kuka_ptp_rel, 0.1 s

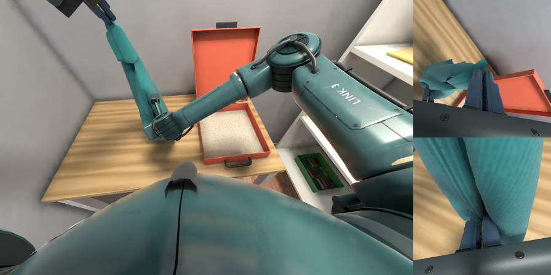R joints 94 0 -117 97 -148 54 97, 487 139 126, 65 40 -64, 53 -85 0, 5. L joints 133 41 -102 107 85 -78 -72, 521 155 450, 70 0 -71, 47 -75 47, 3. Torso joints 409. Base. Camera 103 -10 529, 60 -8 -80, -13 -99 0

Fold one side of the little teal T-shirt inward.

R: PTP_REL {A1 0.17, A2 0.30, A3 0.34, A4 0.68, A5 0.37, A6 0.09, A7 0.12}
R: GRIP(5.6)
L: PTP_REL {A1 -0.29, A2 -0.41, A3 -0.08, A4 -1.30, A5 0.29, A6 -0.09, A7 -1.45}
L: GRIP(0.0)
